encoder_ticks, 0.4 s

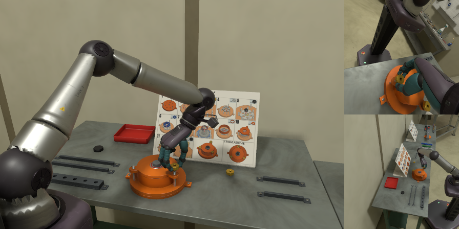R joints 4 57 -48 77 -143 -101 -10, 438 -214 104, 0 0 -100, -68 73 0, 22, tips 15 28 124, 24 64 125, 6 65 125, -10 43 56, -22 41 51. Torso joints 716. Base. Camera -298 -445 586, 89 29 -36, 30 -95 -1
2095,2694,1505,2928,423,901,1939,22,15,28,124,24,64,125,6,65,125,-10,43,56,-22,41,51,716,0,0,2048

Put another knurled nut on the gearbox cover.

2097,2705,1510,2929,428,912,1937,7,15,41,121,23,59,123,6,57,122,-10,43,56,-22,41,51,716,0,0,2048
